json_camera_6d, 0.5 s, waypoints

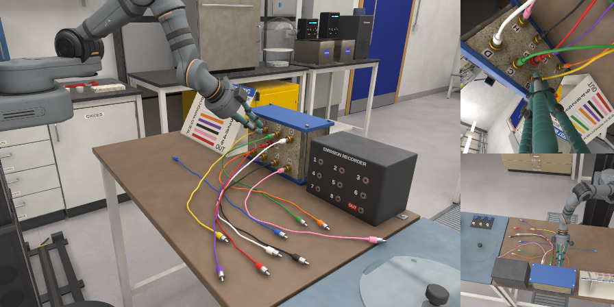R 86 -83 1074, 63 44 64, -53 85 -6, 16. Base. Camera 473, 0 -93 -37
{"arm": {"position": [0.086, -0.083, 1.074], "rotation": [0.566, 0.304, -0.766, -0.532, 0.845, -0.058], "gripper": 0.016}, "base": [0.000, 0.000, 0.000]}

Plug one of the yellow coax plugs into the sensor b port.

{"arm": {"position": [0.081, -0.088, 1.070], "rotation": [0.567, 0.304, -0.766, -0.531, 0.845, -0.058], "gripper": 0.028}, "base": [0.000, 0.000, 0.000]}
